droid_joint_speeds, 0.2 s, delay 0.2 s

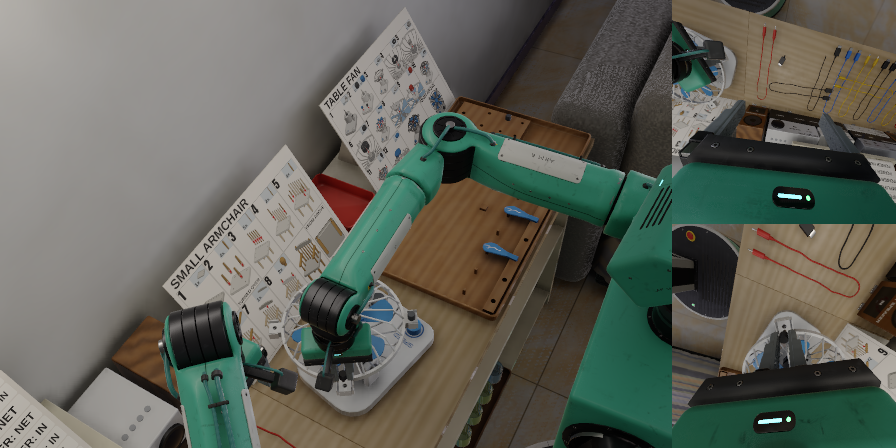R joints 96 1 -92 89 -85 88 -32, 507 134 227, 1 0 -100, 87 50 0, 13. L joints 106 56 -75 101 105 -115 49, 537 335 428, 0 0 -100, 0 100 0, 110. Torso joints 607. Base. Camera 140 598 1322, 37 -53 -76, -87 -47 -10

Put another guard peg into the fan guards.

[-0.03, 0.00, 0.00, -0.03, 0.02, 0.01, -0.03, 1.00, 0.00, 0.00, 0.00, 0.00, 0.00, 0.00, 0.00, 0.00, 0.000, 0.000, 0.000, 0.00]
